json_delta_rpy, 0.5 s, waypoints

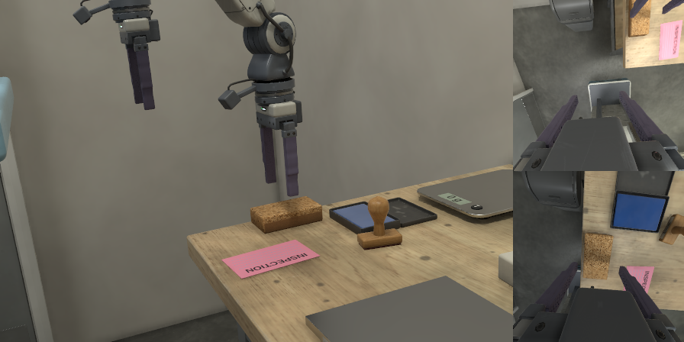R 762 -46 75, -1 -1 -100, 1 -100 1, 80. L 579 114 223, 0 0 -100, 0 -100 0, 80. Camera 405 -920 365, 33 91 -27, 93 -36 -9

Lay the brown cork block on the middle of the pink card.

{"right": {"position": {"x": 6.5, "y": 3.3, "z": -47.3}, "rotation": {"roll": 0.2, "pitch": -0.4, "yaw": -0.5}}, "left": {"position": {"x": -0.3, "y": -0.1, "z": 0.2}}}
